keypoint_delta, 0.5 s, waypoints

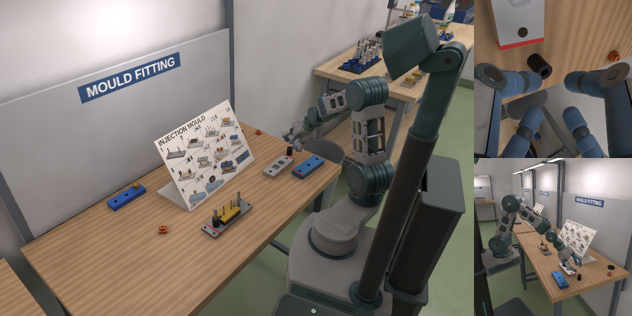R 250 869 1323, -22 80 56, 0 -57 82, 40, tips 0 -30 157, 30 0 157, 0 30 157, -30 0 157. Base. Camera 1819, 0 59 81, 100 1 0

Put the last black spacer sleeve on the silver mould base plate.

R467513583549518374540574403t500500500m500501500r500500500 B500500500
